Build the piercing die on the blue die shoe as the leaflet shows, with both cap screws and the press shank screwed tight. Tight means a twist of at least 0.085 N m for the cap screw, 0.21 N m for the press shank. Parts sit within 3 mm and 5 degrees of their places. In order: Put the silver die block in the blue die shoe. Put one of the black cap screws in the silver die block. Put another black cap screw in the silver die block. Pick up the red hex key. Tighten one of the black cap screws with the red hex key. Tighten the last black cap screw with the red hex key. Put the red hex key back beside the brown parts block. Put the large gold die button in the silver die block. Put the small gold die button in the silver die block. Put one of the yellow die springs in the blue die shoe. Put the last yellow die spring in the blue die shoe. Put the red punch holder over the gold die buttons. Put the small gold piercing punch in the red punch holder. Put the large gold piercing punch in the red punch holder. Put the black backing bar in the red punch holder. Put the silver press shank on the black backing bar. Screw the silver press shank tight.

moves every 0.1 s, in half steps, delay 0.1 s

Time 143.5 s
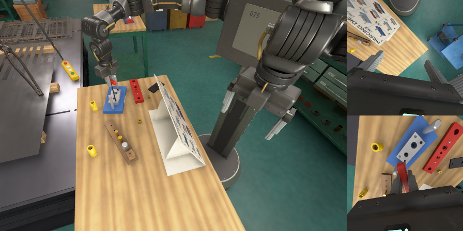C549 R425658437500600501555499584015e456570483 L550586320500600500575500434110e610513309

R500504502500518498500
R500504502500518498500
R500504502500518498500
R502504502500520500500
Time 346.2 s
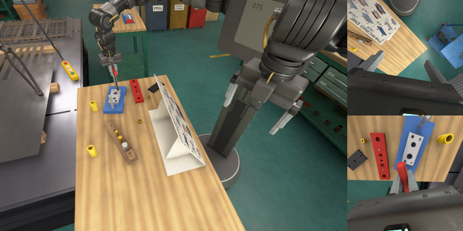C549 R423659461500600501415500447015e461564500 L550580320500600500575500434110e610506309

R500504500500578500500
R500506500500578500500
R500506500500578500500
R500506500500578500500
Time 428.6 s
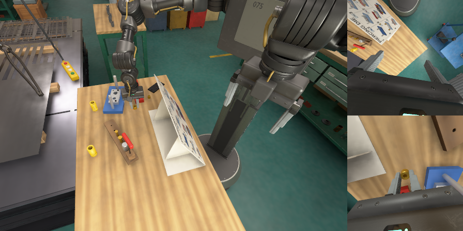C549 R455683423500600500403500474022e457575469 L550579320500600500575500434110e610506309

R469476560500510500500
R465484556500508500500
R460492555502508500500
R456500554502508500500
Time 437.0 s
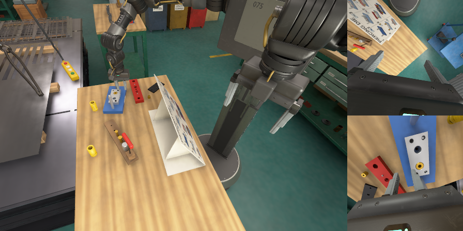C549 R434681455500600500400500493032e459570492 L550579321500600500575500434110e610506309

R574502504
R576502506
R576504506
R578504507
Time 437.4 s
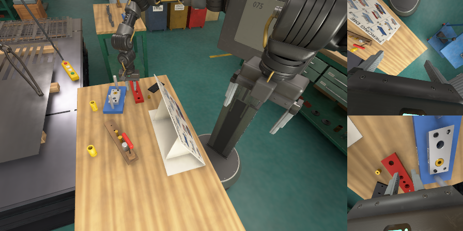C549 R448681456500600500400500493032e461569498 L550580320500600500575500434110e610506309

R576504508
R576510506
R574518504
R567530501
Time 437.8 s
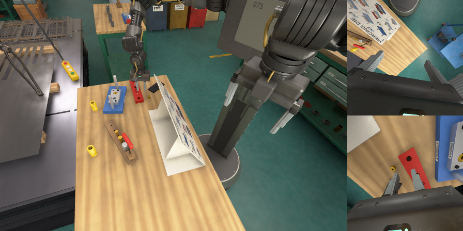C549 R463683458500600500400500493032e463570502 L550579320500600500575500434110e610506309

R555538501
R535542500
R514538502
R502524502
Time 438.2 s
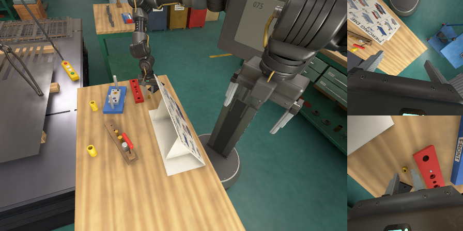C549 R472690458500600500400500493032e463574500 L550579320500600500575500434110e610506309

hold
hold
hold
hold
hold
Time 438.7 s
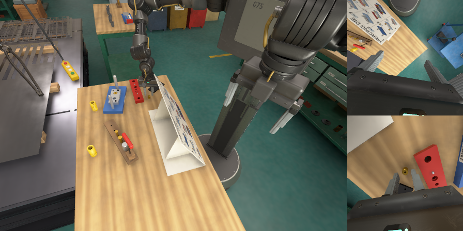C549 R472692458500600500400500493032e463576499 L550579320500600500575500434110e610506309

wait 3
R500506498500500500496
R500512498
R500518500
R498520500e498506488
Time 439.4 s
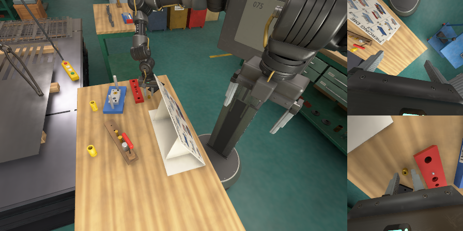C549 R472693458500600500400500493028e463577498 L550579320500600500575500434110e610506309

R500518500
R500514500
hold
hold
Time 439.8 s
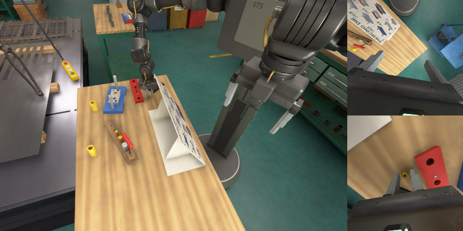C549 R472697458500600500400500493028e463578496 L550580320500600500575500434110e610506309

R502500500
R502500500500500500472
hold
hold
hold
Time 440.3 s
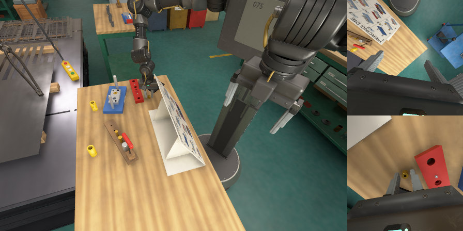C549 R472697458500600500400500493023e463579496 L550579320500600500575500434110e610506309

hold
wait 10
R500486500
R498472498
R491454497
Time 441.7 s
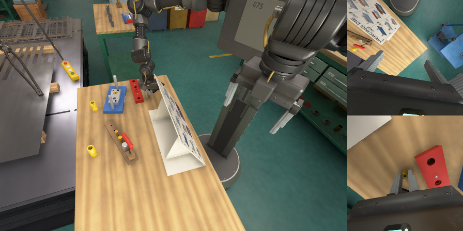C549 R472697458500600500400500493016e463578497 L550580320500600500575500434110e610506309

R485444496
R470440493
R458446491
R447462486
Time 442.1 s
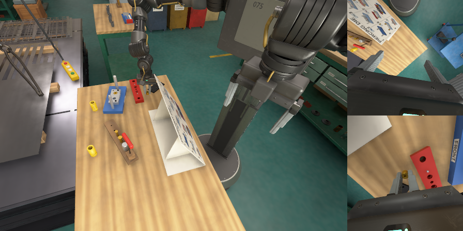C549 R469687457500600500400500493016e463573500 L550579320500600500575500434110e610506309

R442476483
R440490480
R437494476
R435496474
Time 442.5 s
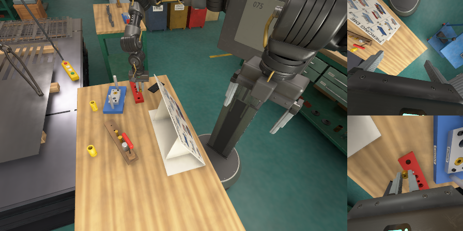C549 R458681454500600500400500493016e462570499 L550579320500600500575500434110e610506309

R437496476
R436496478
R435496476e490498461
R431496477
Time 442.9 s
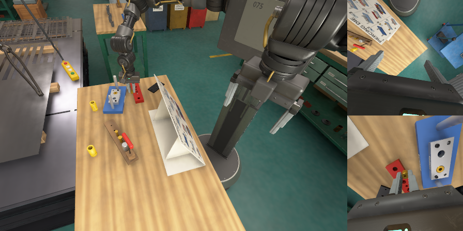C549 R446681450500600500400500493016e460570493 L550579320500600500575500434110e610506309

R431498477
R432502481
R434506482
R435508488
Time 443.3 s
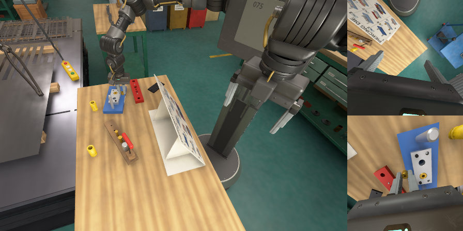C549 R433680445500600500400500493016e458571485 L550579320500600500575500434110e610506309

R440510490
R459518495
R481524497
R496520501
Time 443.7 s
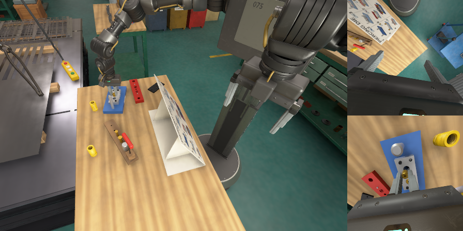C549 R421683443501600500400501493016e457574475 L550579320500600500575500434110e610506309

hold
hold
hold
hold
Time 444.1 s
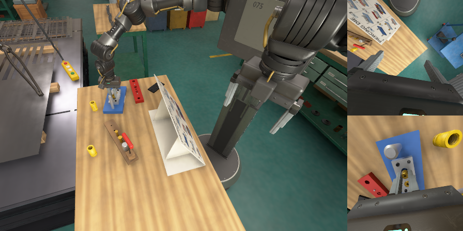C549 R421685443500600500400500493016e458576474 L550579320500600500575500434110e610506309

hold
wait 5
R502500498
R501502496
R503504495
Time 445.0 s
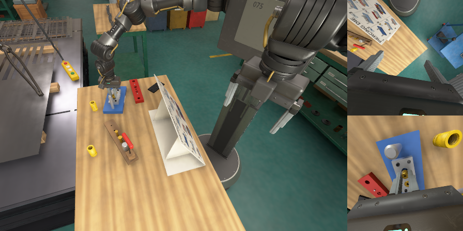C549 R421685443500600500400500493016e458576474 L550579320500600500575500434110e610506309

R502504498
R500504500
hold
R500502500
